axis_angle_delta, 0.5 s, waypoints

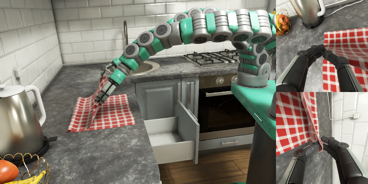R 918 -49 978, 81 31 -50, 49 10 86, 0, tips 0 -8 146, 12 6 148, -12 4 147. L 855 262 977, 61 40 -69, 24 -92 -31, 0, tips 0 4 146, 12 -1 147, -12 -6 148. Camera 598 1084 1324, 11 -93 -36, -99 -9 -6

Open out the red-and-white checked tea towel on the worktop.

right position: -7.6 -2.8 -8.4; rotation: -0.48 0.88 0.03 16.1; thumb: 0.0 1.4 -0.6; index: 0.0 -1.2 -0.5; middle: 0.0 -1.0 -0.4
left position: -8.9 -2.2 -7.8; rotation: -0.39 0.38 0.84 23.8; thumb: 0.0 -1.3 -0.6; index: 0.0 0.9 -0.4; middle: 0.0 1.3 -0.6
